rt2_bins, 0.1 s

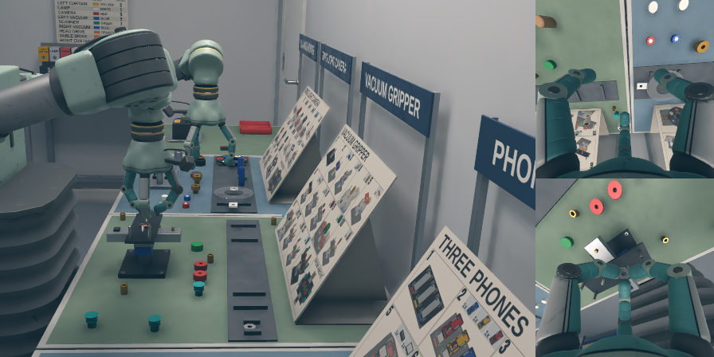R 370 2 123, 1 0 -100, -89 -45 -1, 14, tips 0 -16 132, 13 7 132, -12 7 132. L 466 325 149, 0 0 -100, -44 90 0, 91, tips 0 54 147, 46 -26 147, -46 -26 147. Base. Camera 504 -1087 523, 8 96 -28, 100 -7 4

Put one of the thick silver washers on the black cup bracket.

0 128 128 124 128 128 129 255 128 128 128 128 128 128 128 128 128 128 128 128 128 128 128 91 128 128 128 128 128 128 128 128 128 128 128 128
